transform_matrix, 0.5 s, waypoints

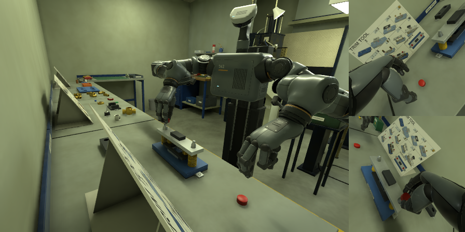R 555 -37 1000, 1 0 -100, 93 36 1, 20, tips 17 29 123, 25 66 124, 6 66 124, -13 42 57. L 582 354 978, -1 0 -100, -91 41 1, 63, tips 17 -7 124, 27 -86 125, 6 -86 125, -13 -40 66. Base. Camera 998 480 1232, -65 -69 -31, -73 68 2
right matrix: -0.361 0.933 0.009 0.555 0.933 0.361 0.004 -0.037 0.000 0.010 -1.000 1.000; gripper: 0.020; thumb: 0.017 0.029 0.123; index: 0.025 0.066 0.124; middle: 0.006 0.066 0.124; ring: -0.013 0.042 0.057
left matrix: -0.413 -0.911 -0.007 0.582 -0.911 0.413 0.001 0.354 0.002 0.007 -1.000 0.978; gripper: 0.063; thumb: 0.017 -0.007 0.124; index: 0.027 -0.086 0.125; middle: 0.006 -0.086 0.125; ring: -0.013 -0.040 0.066
base: 0.000 0.000 0.000

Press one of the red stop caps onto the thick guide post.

right matrix: -0.361 0.932 0.009 0.556 0.932 0.361 0.003 -0.038 0.000 0.010 -1.000 0.993; gripper: 0.005; thumb: 0.018 0.042 0.119; index: 0.024 0.060 0.123; middle: 0.006 0.060 0.122; ring: -0.013 0.041 0.057
left matrix: -0.413 -0.911 -0.007 0.581 -0.911 0.413 0.001 0.354 0.002 0.007 -1.000 0.978; gripper: 0.062; thumb: 0.017 -0.006 0.124; index: 0.027 -0.087 0.125
